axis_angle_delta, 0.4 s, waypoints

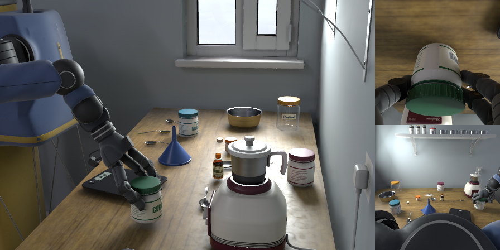R 736 -545 83, 55 3 -84, -4 100 1, 70, tips 0 -49 176, 15 45 178, -15 42 178. Base. Camera 1188 -1564 618, -30 91 -30, 95 31 -2

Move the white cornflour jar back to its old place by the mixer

position: 4.4 0.7 -0.4; rotation: -0.45 -0.81 -0.37 0.4; gripper: 5.5; thumb: 0.0 2.6 -0.5; index: 0.0 -2.2 -0.4; middle: 0.0 -2.1 -0.4
base: 0.0 0.0 0.0
